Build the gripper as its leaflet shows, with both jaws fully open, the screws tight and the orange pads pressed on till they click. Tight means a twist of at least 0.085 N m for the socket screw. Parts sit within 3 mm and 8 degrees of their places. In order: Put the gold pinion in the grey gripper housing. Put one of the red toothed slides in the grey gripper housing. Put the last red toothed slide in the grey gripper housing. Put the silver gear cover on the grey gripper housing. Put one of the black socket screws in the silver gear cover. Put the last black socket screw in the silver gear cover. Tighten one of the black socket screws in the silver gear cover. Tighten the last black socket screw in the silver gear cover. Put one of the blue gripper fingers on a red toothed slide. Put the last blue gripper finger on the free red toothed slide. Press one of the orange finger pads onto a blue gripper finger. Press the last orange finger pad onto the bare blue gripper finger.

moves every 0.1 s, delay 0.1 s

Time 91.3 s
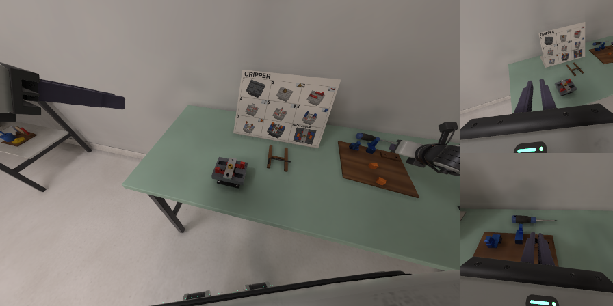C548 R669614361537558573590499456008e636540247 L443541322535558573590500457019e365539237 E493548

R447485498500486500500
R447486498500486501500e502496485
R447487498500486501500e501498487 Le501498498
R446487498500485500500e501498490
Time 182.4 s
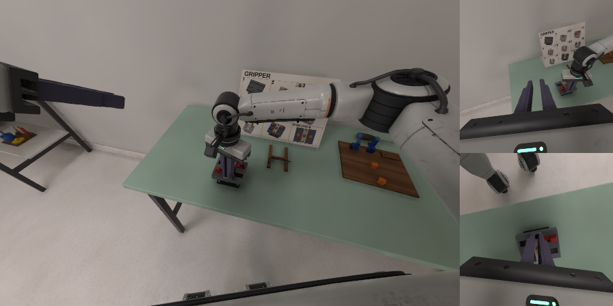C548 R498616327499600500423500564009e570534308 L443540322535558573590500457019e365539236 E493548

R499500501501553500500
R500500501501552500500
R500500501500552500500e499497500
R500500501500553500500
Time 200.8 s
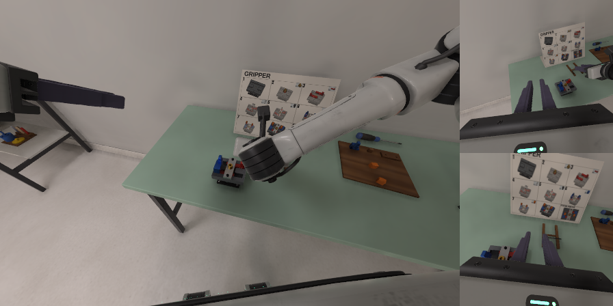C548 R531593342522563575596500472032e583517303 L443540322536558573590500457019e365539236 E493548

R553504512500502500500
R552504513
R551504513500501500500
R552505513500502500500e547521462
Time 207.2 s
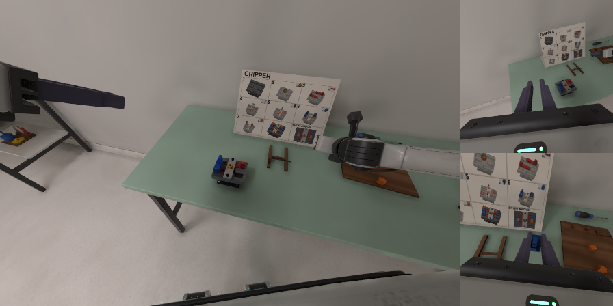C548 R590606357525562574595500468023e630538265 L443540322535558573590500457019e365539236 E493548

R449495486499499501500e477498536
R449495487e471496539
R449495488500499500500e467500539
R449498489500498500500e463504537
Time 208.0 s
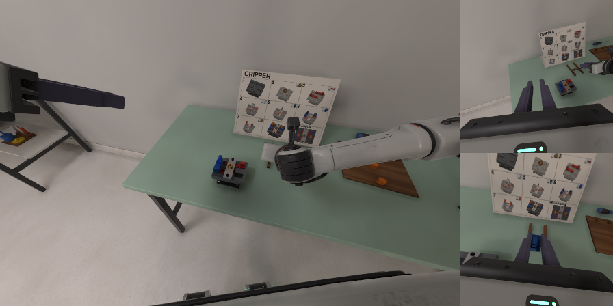C548 R545602346522562575596500472023e602540297 L443540322535558573590500457019e365539237 E493548

R448501492500498500500e442483524
R451501493500498500500e441477517
R457503494e450482511
R471508496e467497505
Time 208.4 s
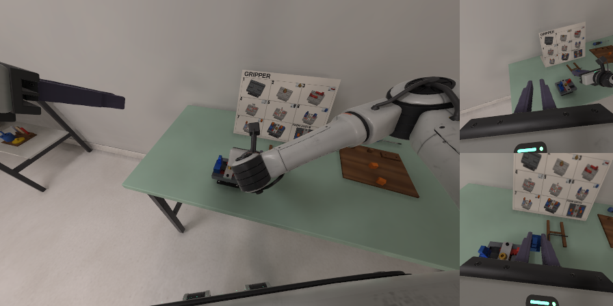C548 R522603343521562576597500474023e576535307 L443541322535558573590500457019e365539237 E493548

R485512497499499501500e484504502
R494509499e494505500
Re500501500
hold
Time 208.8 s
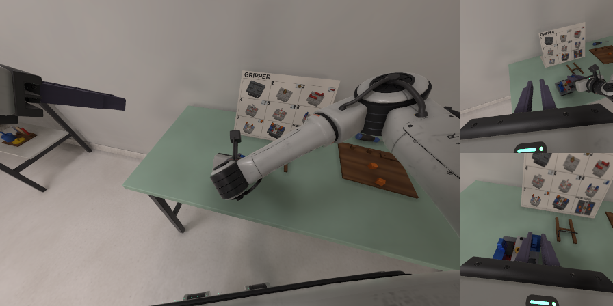C548 R513608342520562576597500475023e566535309 L443541322535558573590500457019e365539236 E493548

hold
hold
hold
R500501501
R499503501
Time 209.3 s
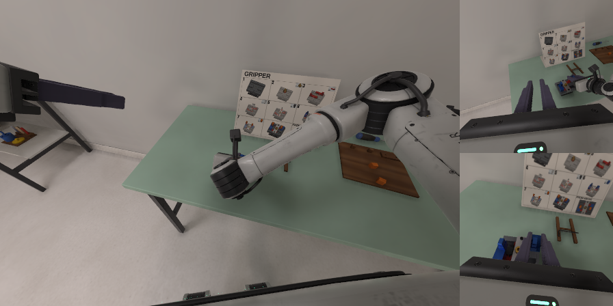C548 R513607342519563575597500475023e567535309 L443541322535558573590500457019e365539236 E493548

R499504501501500499500
R499505500
R500505500500500500500
R501505500
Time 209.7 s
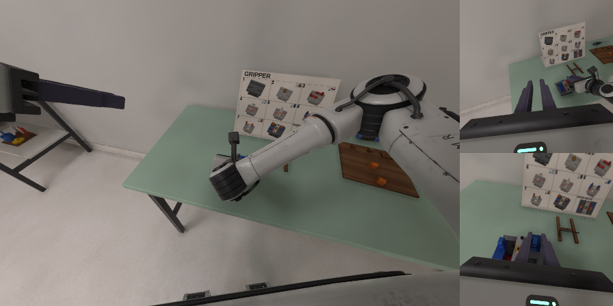C548 R513609342520562576597500475023e566536309 L443541322535558573590500457019e365539236 E493548

R501506500
R501508500
R500507501
R500505501
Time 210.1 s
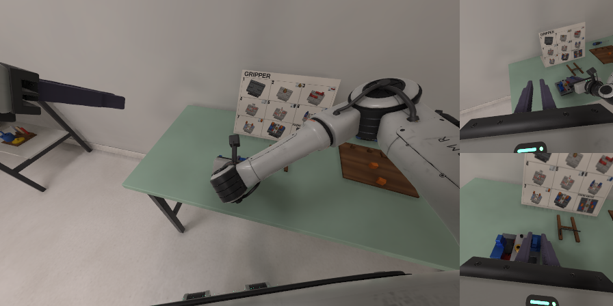C548 R513611342520562576597500475023e565537309 L443541322535558573590500457019e365539236 E493548

R500505501
R500505501
R500504501
hold
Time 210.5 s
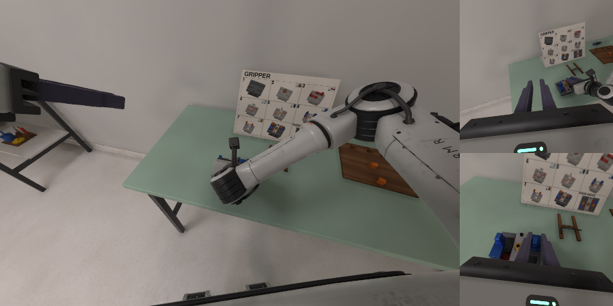C548 R513613342520562576597500475023e565539309 L443541322535558573590500457019e365539236 E493548

R500501501
hold
hold
hold
R500500501500500500514
R500500501500500500509
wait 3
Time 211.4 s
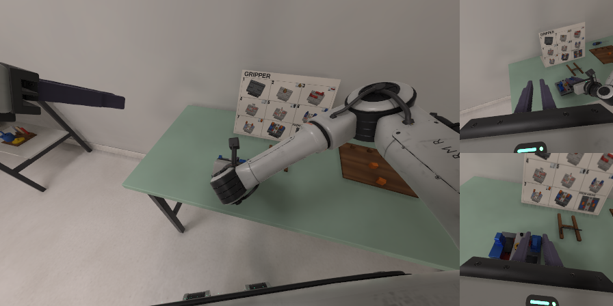C548 R513613342520562576597500475037e565539309 L443541322535558573590500457019e365539236 E493548

hold
hold
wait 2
R500486499
R502471500
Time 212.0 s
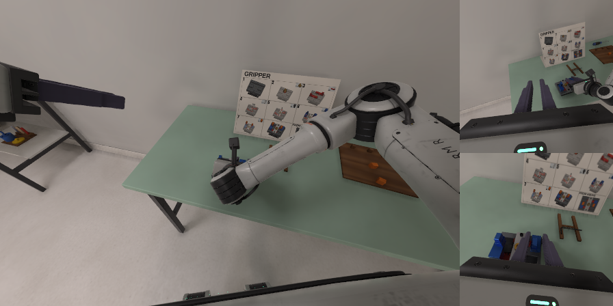C548 R513613342520562576597500475032e565539309 L443541322535558573590500457019e365539236 E493548

R512467502500501500500
R524471503499502500500
R538485505498503501500e537484492
R548499507498505501500e544491489
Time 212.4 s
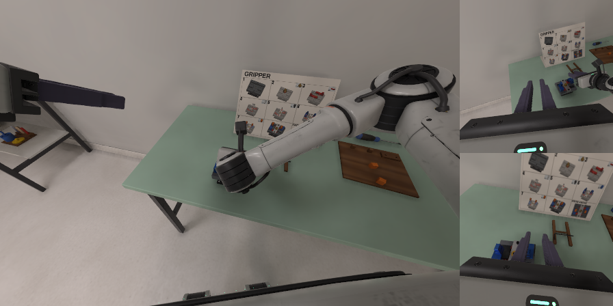C548 R518601343521563575596500474032e573531308 L443541322535558573590500457019e365539236 E493548

R553506507499505501500e548498485
R554507507498505501500e548499481
R553507506498505501500e546498478
R553508504498505500500e542500476
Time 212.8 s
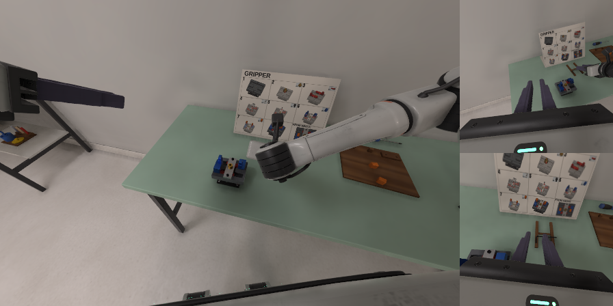C548 R541601346525565572594501467032e594528301 L443540322535558573590500457019e365539236 E493548

R553508503498505500500e542501472
R553507502498505501500e540502468
R553507500498505501500e538504465
R554507498498505501500e534503463
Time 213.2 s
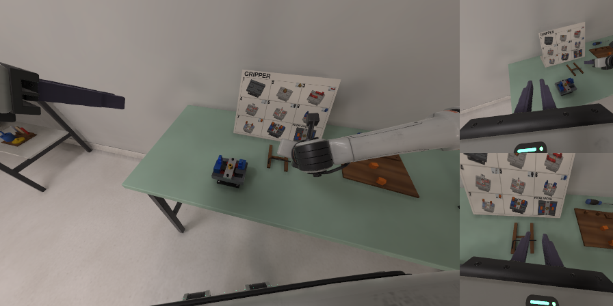C548 R564605347529568568592501460032e613529288 L443541322535558573590500457019e365539236 E493548

R553508497498505501500e532511460
R553508496498505501500e530515457
R554508494498506500500
R553507493499506501503
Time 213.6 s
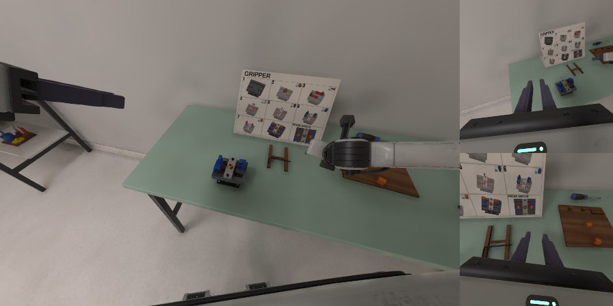C548 R588608346533571563588501453032e628533270 L443541322535558573590500457019e365539236 E493548

R552508491498505501500
R552508489498505501507
R552507488498505501500
R552507486498505501504
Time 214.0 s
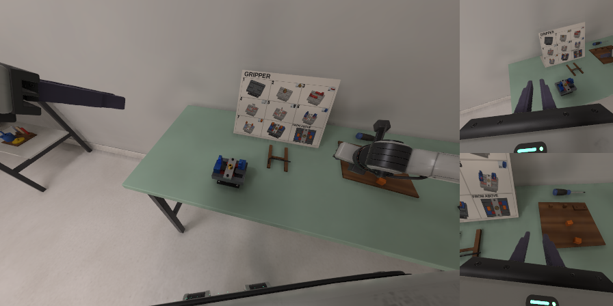C548 R612612342536573558584501446039e635537251 L443541322535558573590500457019e365539236 E493548

R551507485498505500500
R550508485498505500504
R548508485498505501500
R543509486498505501500
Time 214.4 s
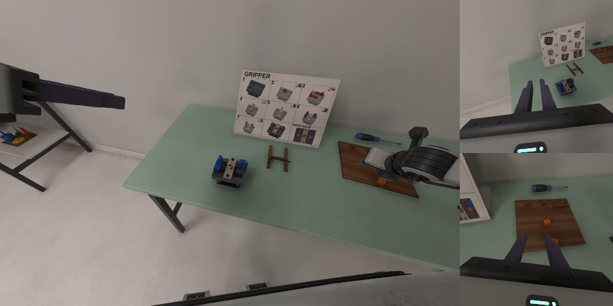C548 R634615335540575553580500440047e638540236 L443541322535558573590500457019e365539236 E493548

R529510491
R514513495500502500500
R505509498
hold
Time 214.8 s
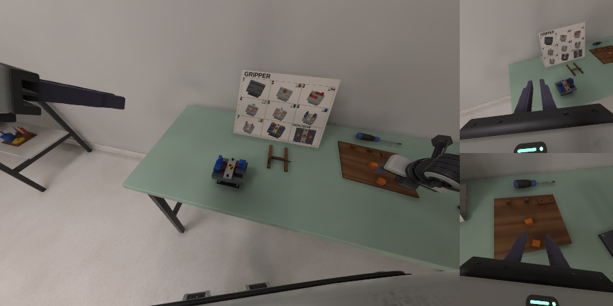C548 R648620331541576550577500436047e638540230 L443541322535558573590500457019e365539236 E493548

hold
hold
hold
R500509498500502500494
R500517497499503500486
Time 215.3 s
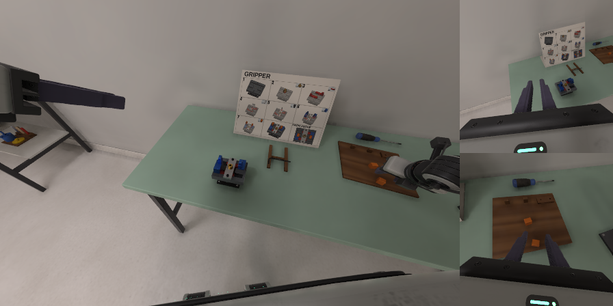C548 R648621331542576550576500435047e638540231 L443541322535558573590500457019e365539236 E493548

R500518498499502500500
R499514499
R500508500
R500503500
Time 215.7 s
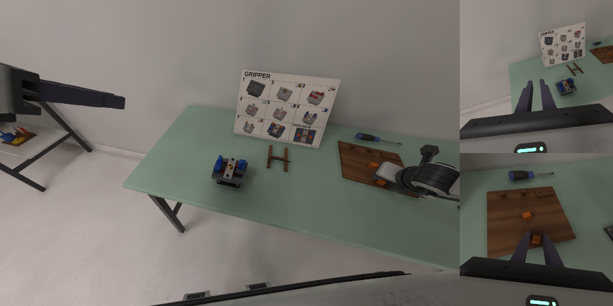C548 R648628330543577548575500433033e638540235 L443541322535558573590500457019e365539236 E493548

hold
R500500499500500500467
hold
hold
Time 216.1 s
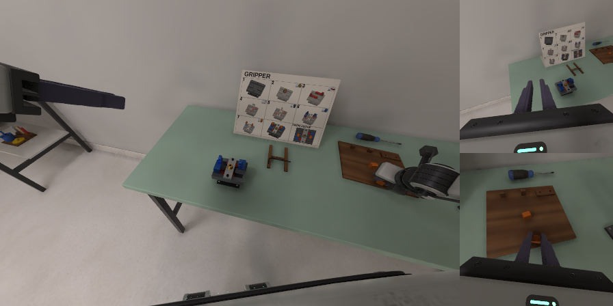C548 R648629330543577548575500433022e638540235 L443541322535558573590500457019e365539236 E493548

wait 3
R492490501500497500500
R482482502500493500500
R471483503500488500500
R462489504500484500500
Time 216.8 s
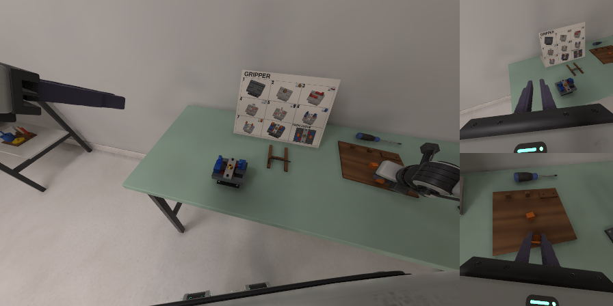C548 R644625330540577550578500437022e638540233 L443541322535558573590500457019e365539236 E493548

R458491504500482500500
R457491504500482500500
R457491504500482501500
R457491504500481501500
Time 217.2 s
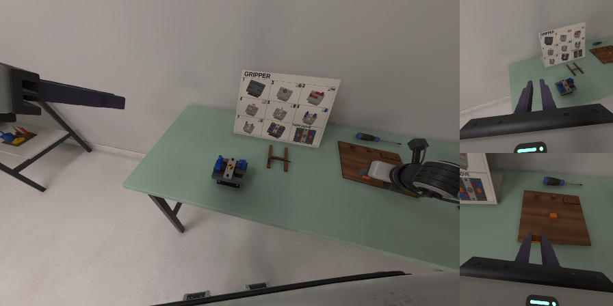C548 R626620332527577558591499459022e638539230 L443541322535558573590500457019e365539236 E493548

R457492503500481500500
R457491503500482500500
R456491503500482501500
R456491503500482501500
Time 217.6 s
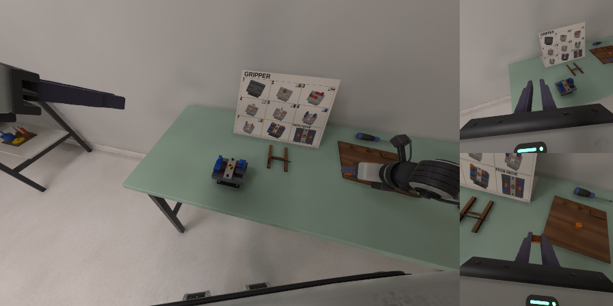C548 R607616333509577564599499487022e638539230 L443541322535558573590500457019e365539236 E493548

R457491502500482500500
R457492502500482500500
R456492502500482501500
R457491501500482501500
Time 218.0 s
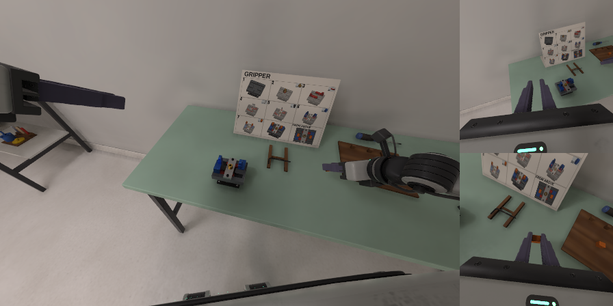C548 R588612335491577564599499514022e638538235 L443541322535558573590500457019e365539236 E493548

R458491501500482500500
R457491501500482500500
R456491501500482500500
R457491501500481500500
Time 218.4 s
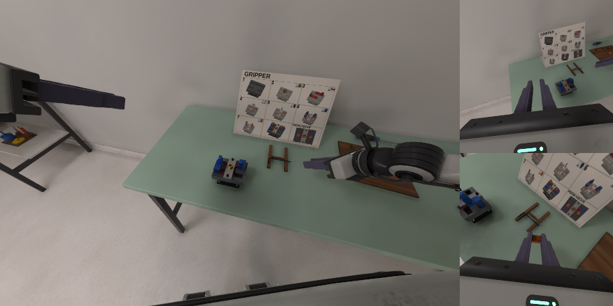C548 R569608335474577559591499541022e637538244 L443541322535558573590500457019e365539236 E493548

R458491501500481501500
R458490501500482501500e492495528 Le499500500
R457491500500482500500e490494531
R458491500500482500500e487493532 Le500500501
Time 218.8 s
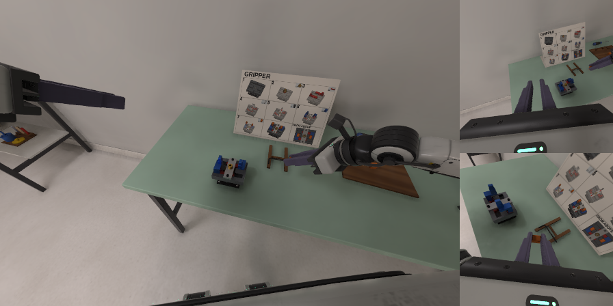C548 R549604335458577549576500565022e634537256 L443541322535558573590500457019e365539236 E493548

R458491499500482500500
R458490499500482500500
R458491499500482500500
R459491500500483501500
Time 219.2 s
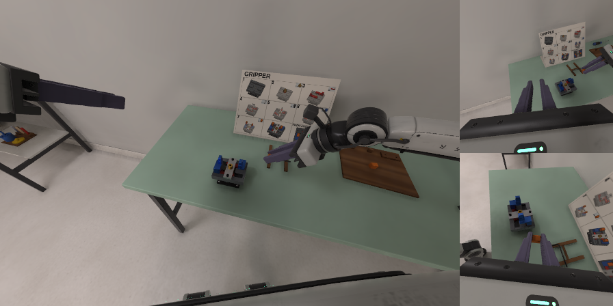C548 R531600335447577535555500583022e628534270 L443541322535558573590500457019e365539236 E493548

R460492499500483501500
R463494499500483500500e478496527
R473501499501488500500e482499520
R485508500501494500500e488502512
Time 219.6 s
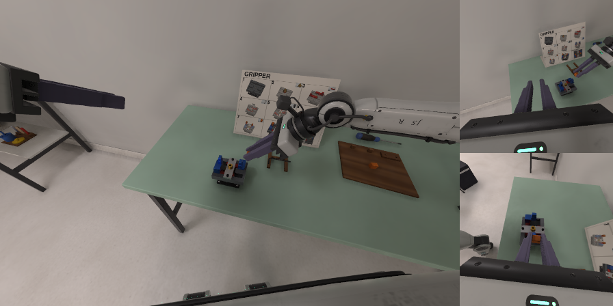C548 R513596335439577520531500595022e618533284 L443541322535558573590500457019e365539236 E493548

R494507500500498501500
hold
hold
hold
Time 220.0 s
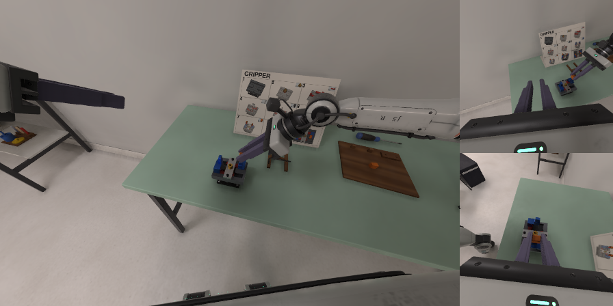C548 R509599335438577516526500597022e615533287 L443540322535558573590500457019e365539236 E493548

hold
R500501500
R499503499500499500500
R498504498
R499504499
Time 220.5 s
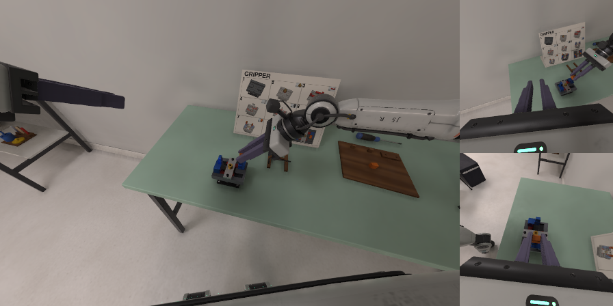C548 R509599335438577516525500597022e615534287 L443540322535558573590500457019e365539237 E493548

R499504499
R500504500
R500504500
R500505500
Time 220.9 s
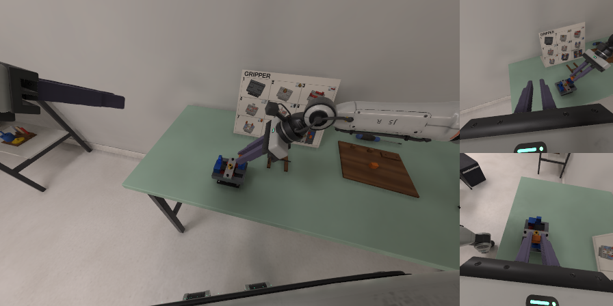C548 R508601335438577516525500597022e614534287 L443540322535558573590500457019e365539236 E493548

R500505499
R500505500
R500505500
R500505500
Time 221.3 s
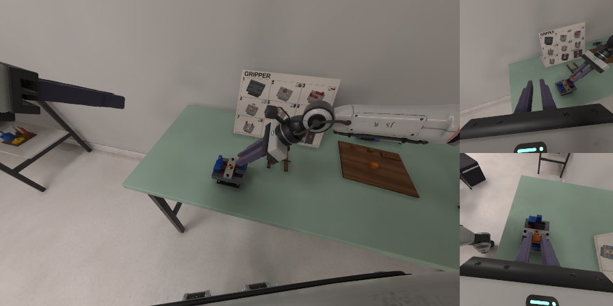C548 R508603334438577516525500597022e614535287 L443540322535558573590500457019e365539237 E493548

R500505500
R500505500
R501505500
hold
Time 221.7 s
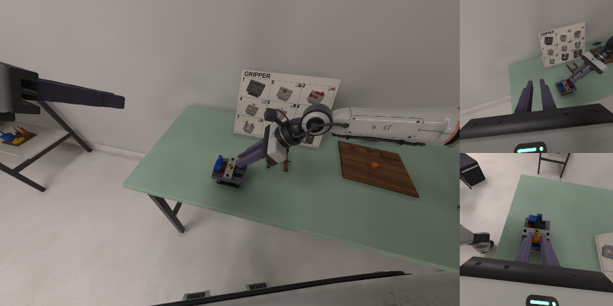C548 R508605335438576516525500597022e614536288 L443540322535558573590500457019e365539237 E493548

hold
R500504499499500499500
hold
hold
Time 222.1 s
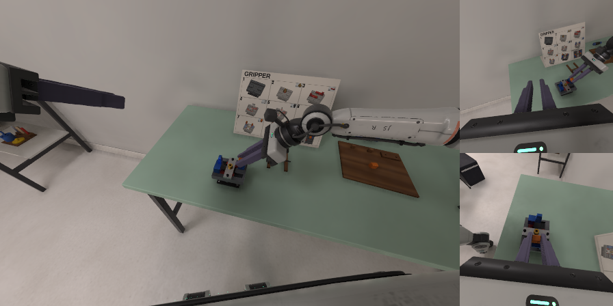C548 R508605335438576517525499597022e614536288 L443541322535558573590500457019e365539237 E493548

R501503499
R502502499
R502501499
R503500499
hold
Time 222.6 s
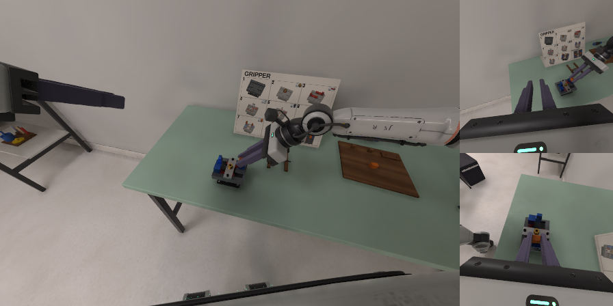C548 R509605334438576516525499597022e614536287 L443541322535558573590500457019e365539237 E493548

R501500500499500499514
R501500500499500499509
hold
hold
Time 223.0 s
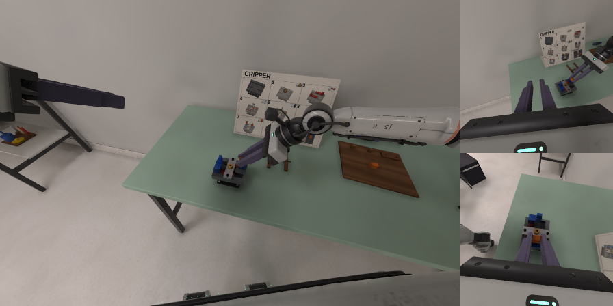C548 R509605334438577516524500597024e614536287 L443540322535558573590500457019e365539236 E493548

hold
hold
hold
hold
R502487500501501500500
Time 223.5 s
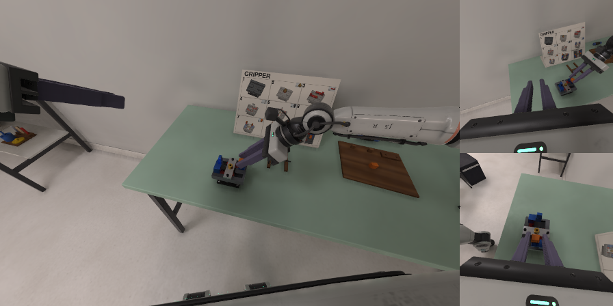C548 R509605334438577516525500597031e614536287 L443540322535558573590500457019e365539237 E493548

R508476501501503500500
R525483503501507501504
R542497506501512501503
R551505507502515501500
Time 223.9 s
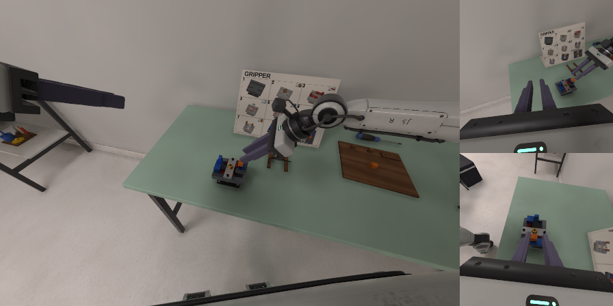C548 R514598335439577520530499595031e619534283 L443541322535558573590500457019e365539237 E493548

R552507507502516502500e525501460
R551508507502516502500e522501461
R552507507502516501500e519505462
R553508506501516501500
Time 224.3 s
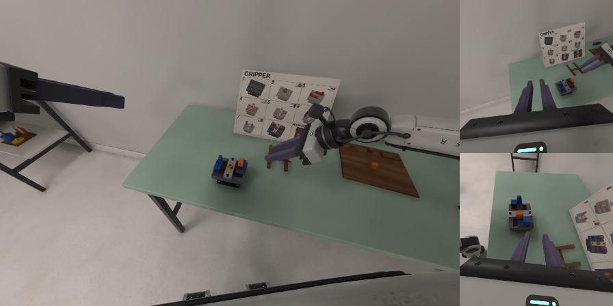C548 R537601338444574537552497585034e630535265 L443540322535558573590500457019e365539237 E493548

R553508506501516501504
R553508507502516501500
R553507507502515501505
R553508506502515501500
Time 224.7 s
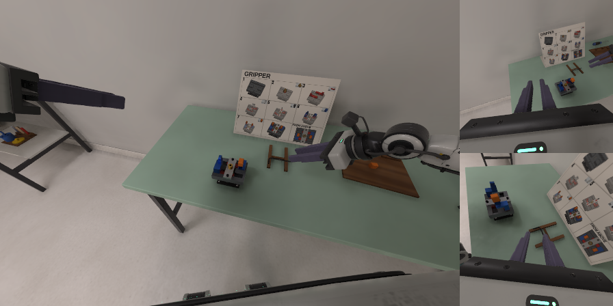C548 R561604341453572551571497570037e636538248 L443541322535558573590500457019e365539236 E493548

R553508506502516501500
R554508506502516501500
R554508506501516500503
R554507506501516501500e500501483
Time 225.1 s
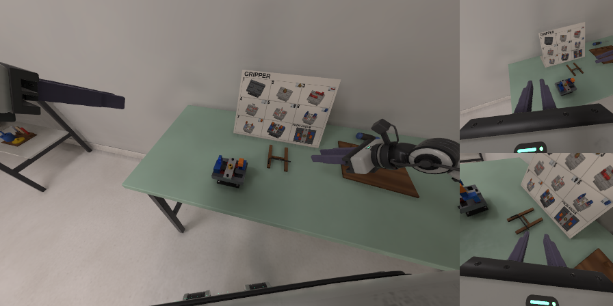C548 R584608343465569563586496551039e638538236 L443541322535558573590500457019e365539236 E493548

R554507506502516501500e499503485
R554508505502516501500e500502487
R554507505502516501500e500500492
R554507505502516501500e499502495
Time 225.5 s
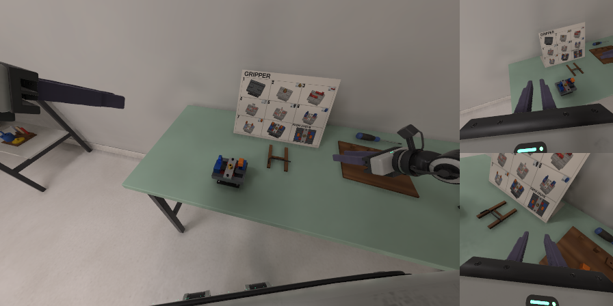C548 R608611346481567571596497529042e638539230 L443540322535558573590500457019e365539236 E493548

R555507505502516501504
R554507505502516500500
R552508504502516500505
R549507504502515501500
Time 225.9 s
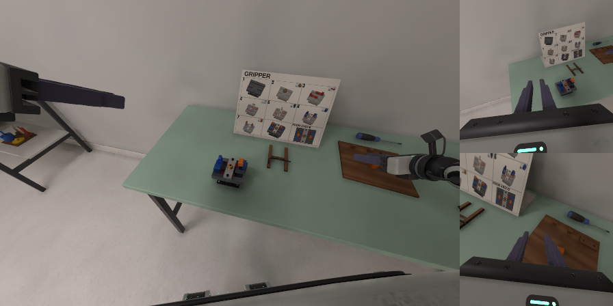C548 R632614348497565576600498505046e638539228 L443541322535558573590500457019e365539236 E493548

R545508503501513501500
R530510502501509500500
R515512501
R506507500500502500500
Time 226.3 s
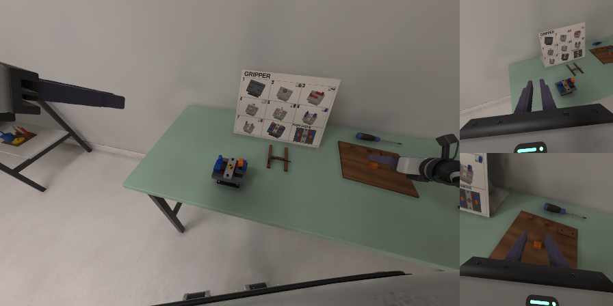C548 R650618349511563577599500486047e638540232 L443541322535558573590500457019e365539236 E493548

R502503500500501500500
hold
hold
hold
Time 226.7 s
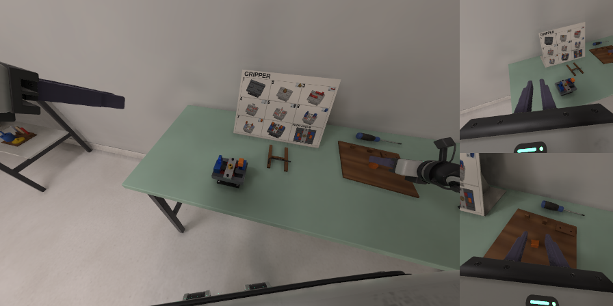C548 R652621349512563577599500485047e638540233 L443541322535558573590500457019e365539236 E493548

R500508500500501500492
R500516500500502500486
R500517500
R500514500
